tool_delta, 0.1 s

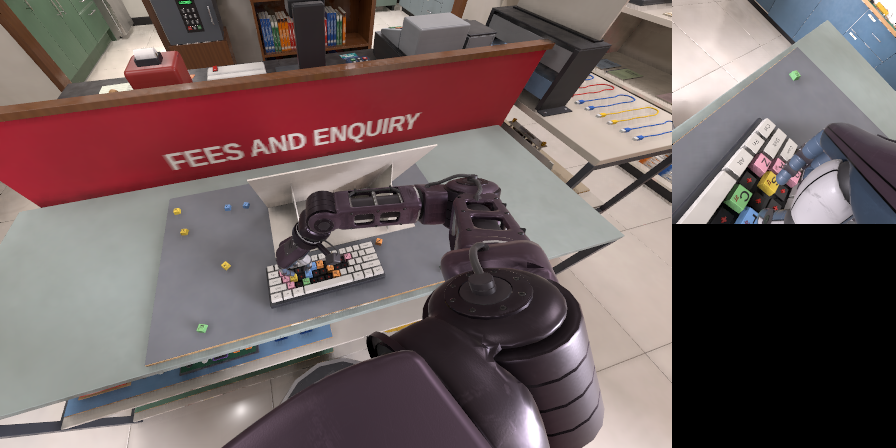R -90 551 256, 14 99 4, -95 14 -26, 14, tips 13 21 105, 13 58 106, 5 37 59, -9 34 54, -18 33 48. Base. Head -34 54. Camera 626, 0 81 58, 100 0 0

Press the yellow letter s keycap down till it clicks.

R500501501500500500499t500500500i500499500m500500501r500500501l500500501 B500500500
